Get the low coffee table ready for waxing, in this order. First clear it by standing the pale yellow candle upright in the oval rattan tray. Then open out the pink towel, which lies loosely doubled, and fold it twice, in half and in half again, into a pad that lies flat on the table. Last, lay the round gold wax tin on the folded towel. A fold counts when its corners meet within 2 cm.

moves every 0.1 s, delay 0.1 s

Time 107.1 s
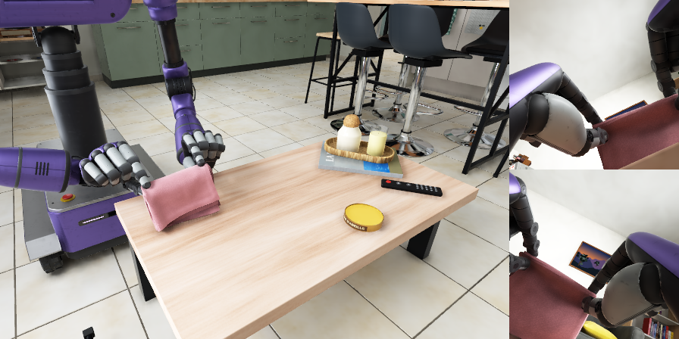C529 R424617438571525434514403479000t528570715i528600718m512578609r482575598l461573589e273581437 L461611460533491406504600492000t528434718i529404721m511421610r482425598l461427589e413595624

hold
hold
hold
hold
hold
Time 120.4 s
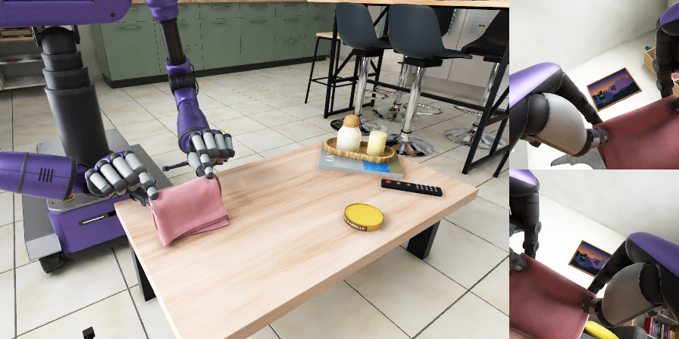C529 R431619428571524434513403479000t528570715i528600718m512578609r482575598l461573589e278580436 L468615451530520407489598517000t528435718i529404721m511421610r482425598l461427589e415593633

hold
hold
hold
R499497500 L499496501499500500500
R499494501 L499494501498500499500
R498493503 L498494503498500499500
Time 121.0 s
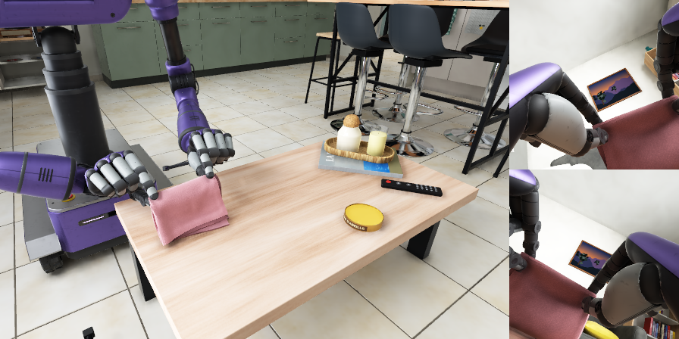C529 R431619428571524434513403479000t528570715i528600718m512578609r482575598l461573589e278580436 L467614451530519407489598517000t528435718i529404721m511421610r482425598l461427589e415592633

R496494506 L497495505498500499500
R494497510 L494497510
R492499512 L492499513
R490502514e501503505 L490502515
R490503515 L490503514
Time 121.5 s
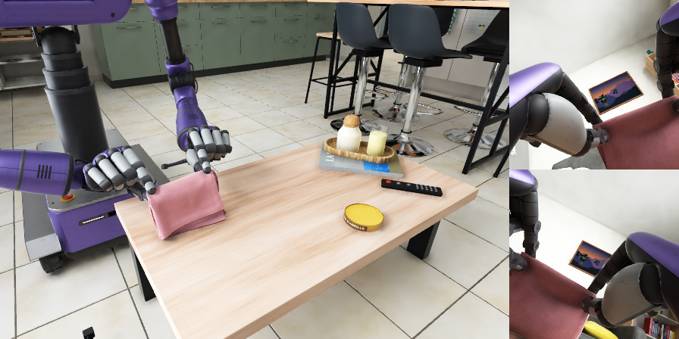C529 R428617433571524434514403479000t528570715i528600718m512578609r482575598l461573589e276581437 L465613456530518406490598515000t528435718i529404721m511421610r482425598l461427589e414592636

R491504514 L491505514
R492504513 L492504513
R495502508 L495502508
R498500504
hold
